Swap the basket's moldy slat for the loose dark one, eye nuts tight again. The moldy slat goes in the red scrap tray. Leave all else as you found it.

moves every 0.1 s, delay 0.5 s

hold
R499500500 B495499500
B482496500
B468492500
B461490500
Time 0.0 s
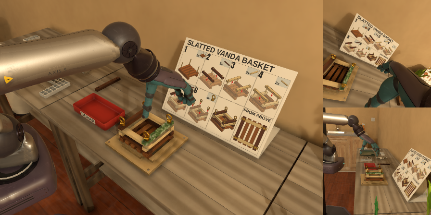C538 R503603387500600500581500558096t515488623i521606624m504606625r487607622l472604602e411547317

R499499498 B465491500
B478495500
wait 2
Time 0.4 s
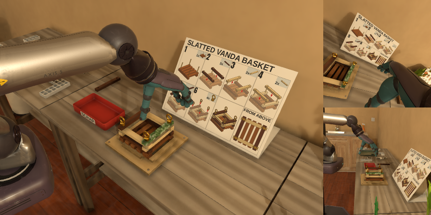C538 R502603385499600500581501558096t515488623i521606624m504606625r487607622l472604602e409547315

hold
hold
hold
hold
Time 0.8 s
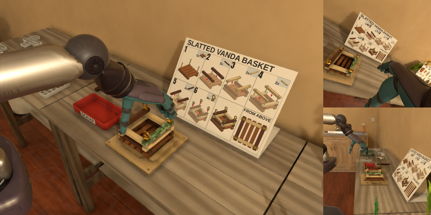C538 R491602372500600500581500558096t515488623i521606624m504606625r487607622l472604602e399547303

hold
hold
Rr500499500
Ri501500500m501500500r500480501l501492504
